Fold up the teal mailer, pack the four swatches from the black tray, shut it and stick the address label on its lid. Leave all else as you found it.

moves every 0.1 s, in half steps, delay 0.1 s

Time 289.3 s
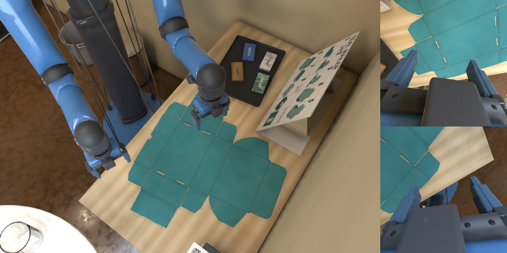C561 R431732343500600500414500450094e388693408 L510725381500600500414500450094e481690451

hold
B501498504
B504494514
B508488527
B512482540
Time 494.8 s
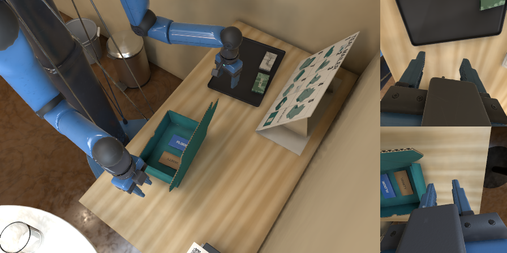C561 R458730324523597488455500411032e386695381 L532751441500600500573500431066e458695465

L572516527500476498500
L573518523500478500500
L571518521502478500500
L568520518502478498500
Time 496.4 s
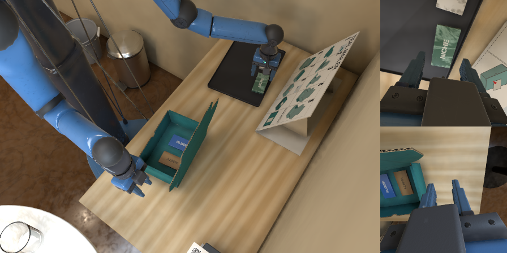C561 R458730324523597488455500411032e386695381 L567761452500600501593500463066e489684462

L500516502500502500500
L500520502
L500522502
L498522502498502500500
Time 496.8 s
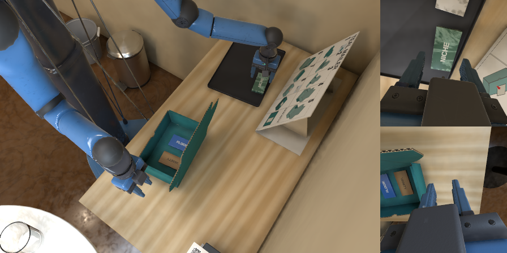C561 R458730324523597488455500411032e386695381 L567765452500600501593500462066e491683462

L498522502
L498520500500500500500
L500516498
L500514500
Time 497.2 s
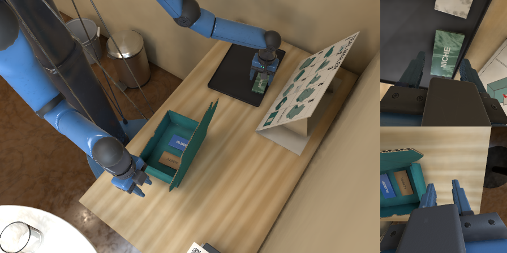C561 R458730324523597488455500411032e386695381 L566770452500600500592500461066e492682462

L500508500
hold
hold
hold
L500500500
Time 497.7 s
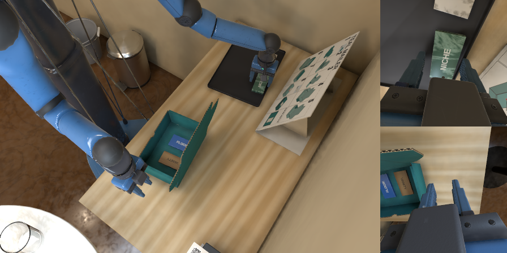C561 R458730324523597488455500411032e386695381 L566771452500600500592500461066e493682462

L500502500
L500502500
L500502500
L500502500
L500502500
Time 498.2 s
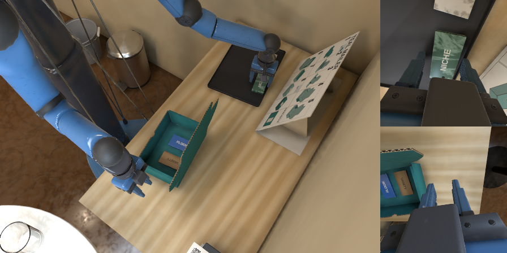C561 R458730324523597488455500411032e386695381 L566772452500600500592500461066e493682462

L500502500
L498502502
L500502502
L500504500
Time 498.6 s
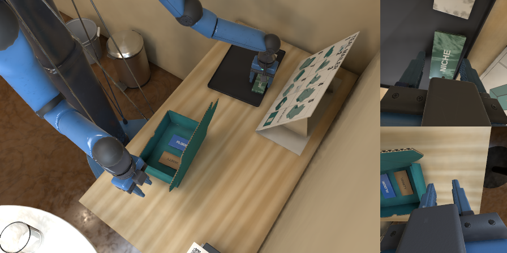C561 R458730324523597488455500411032e386695381 L566773452500600500592500461066e494682462

hold
L500500500
hold
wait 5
L496500499
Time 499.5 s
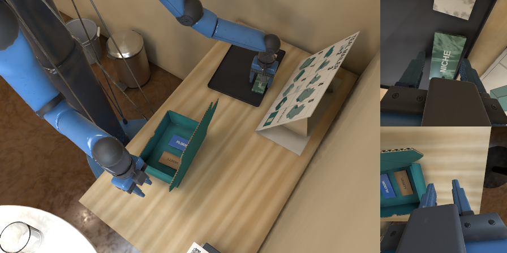C561 R458730324523597488455500411032e386695381 L566773452500600500592500461066e494681462

L494498501
L491500504
L493500507
L491500504
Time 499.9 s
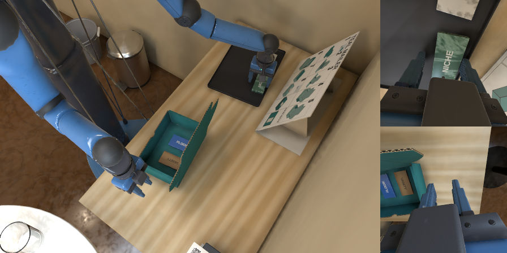C561 R458730324523597488455500411032e386695381 L565773453500600500592500461066e492683462

L491502504
L491502504
L493502503
L493502503
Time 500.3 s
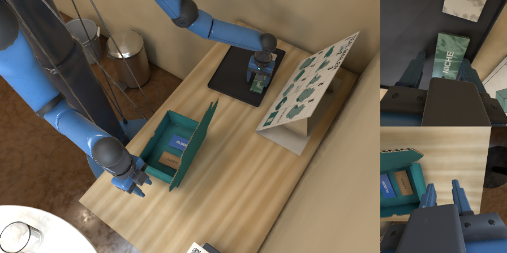C561 R458730324523597488455500411032e386695381 L563773454501600500592500461066e489684463

L491502502
L493502503
L496502501
hold
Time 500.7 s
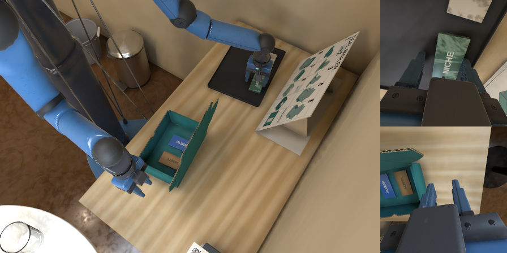C561 R458730324523597488455500411032e386695381 L562774454500600500592500461066e488685463

hold
L500500500500500500495
L502500498
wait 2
L500500500
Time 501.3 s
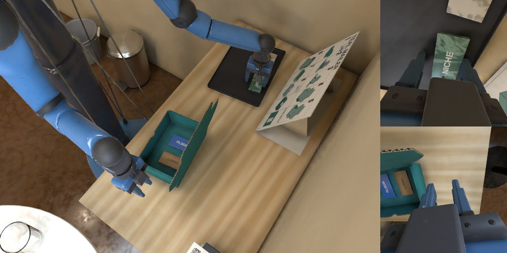C561 R458730324523597488455500411032e386695381 L562774454500600500592500461061e489685463

L500500500500500500495
hold
L500500500500500500495
hold
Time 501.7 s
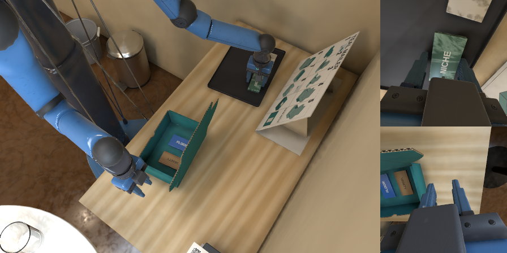C561 R458730324523597488455500411032e386695381 L562774454500600500592500461051e489685463

L500500500500500500495
hold
L500498500500500500495
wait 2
L500478500
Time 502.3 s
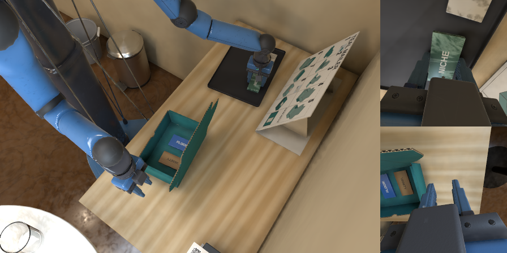C561 R458730324523597488455500411032e386695381 L562774454500600501592500461049e489684463

L500458500
L498452500500504500500
L494454499500508500500
L486460491500514500500
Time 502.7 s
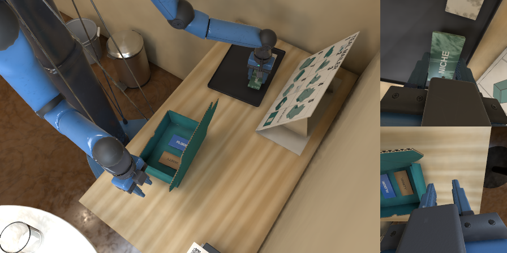C561 R458730324523597488455500411032e386695381 L562766454500600500591500459049e484687463

L475462481500518502500
L459462469500522502500
L445462460500526500500
L430466451500528500500
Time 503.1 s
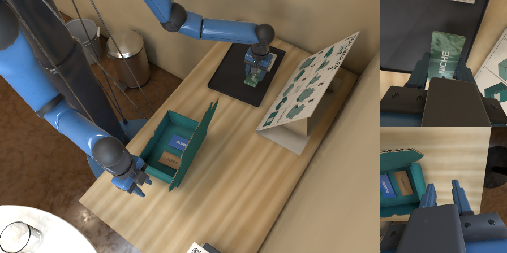C561 R458730324523597488455500411032e386695381 L555757449500600500584500446049e475691463

L424468444500528502500
L424472444500528502500
L425478448500530502500
L431486455500530502500
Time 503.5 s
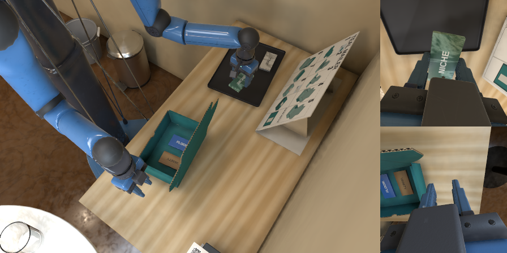C561 R458730324523597488455500411032e386695381 L539750437500600500571500429049e461694462

L437490459500532502500
L439490461500534502500
L440490465500534500500
L442492466498534500500
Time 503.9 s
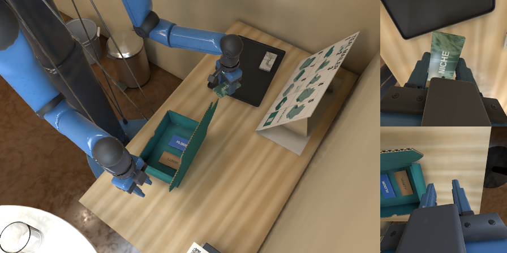C561 R458730324523597488455500411032e386695381 L525748428500600501551501414049e453696464

L444492466498534502500
L446492465500534502500
L444494464500536500500
L444496466500536500500
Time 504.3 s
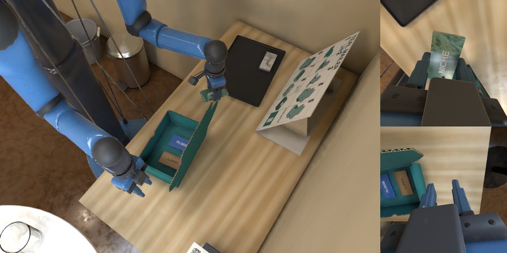C561 R458730324523597488455500411032e386695381 L512746420500600500526500403049e447696467

L443496468500536502500
L444494466500534502500
L442494462500534500500
L444496454500532500500
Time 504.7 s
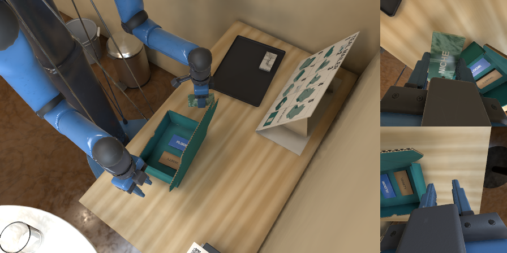C561 R458730324523597488455500411032e386695381 L499745412500600501499501400049e444696469

L444500444498528502500
L449504428498526502500
L456506414500524502500
L462510407500522502500
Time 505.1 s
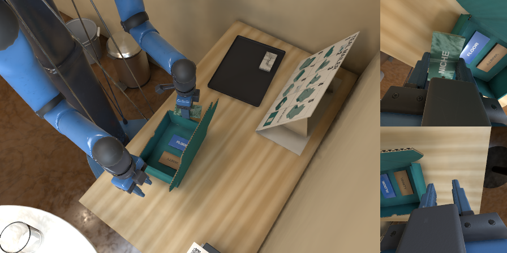C561 R458730324523597488455500411032e386695381 L488746398500600500477501403049e447696464

L466512405500522500500
L471514410498520500500
L474518417498518502500
L477522430498516502500
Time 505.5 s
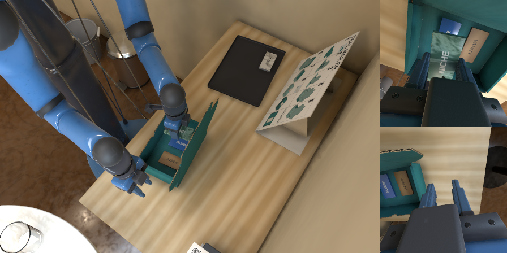C561 R458730324523597488455500411032e386695381 L480749378500600501461501408049e451694451

L477526442498512500500
L477540451
L480552457
L489554473
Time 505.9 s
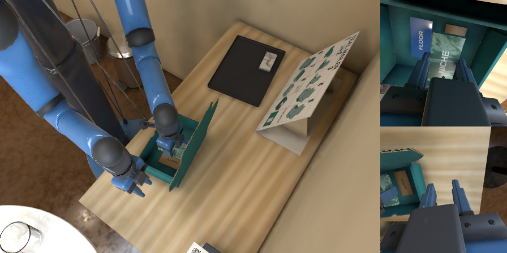C561 R458730324523597488455500411032e386695381 L475757366500600500455500411049e452692441

L497548487
L500538498
L502528500
L502520502
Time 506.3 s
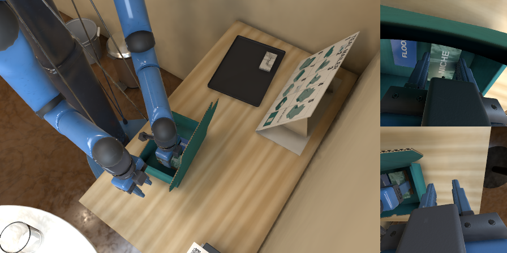C561 R458730324523597488455500411032e386695381 L474767363500600500455500411049e453691438

L502514502
L502510502
L502506500
hold
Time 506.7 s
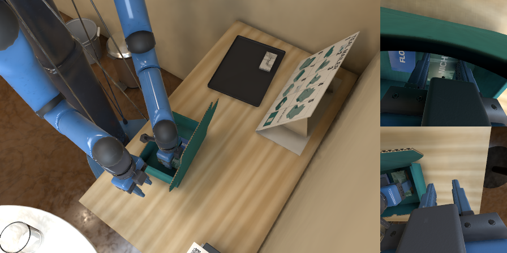C561 R458730324523597488455500411032e386695381 L475771364500600500455500411049e453690438

L500500500
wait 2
L500500500
L498502500
L500502500
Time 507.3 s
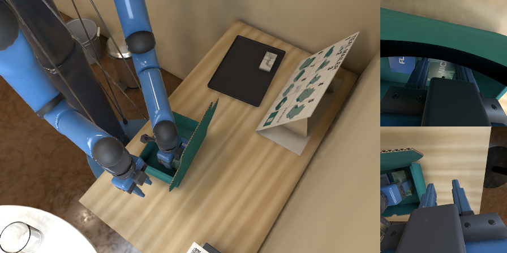C561 R458730324523597488455500411032e386695381 L475771364500600500455500411049e453690437

L500502500
L500500500
hold
hold
L500500500502500502514
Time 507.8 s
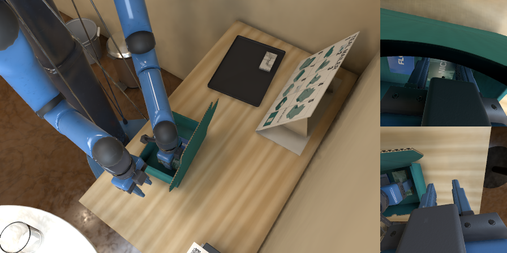C561 R458730324523597488455500411032e386695381 L475772363500600500455500411049e453690437

L500500500502500502512
L500500500500500500500
hold
hold
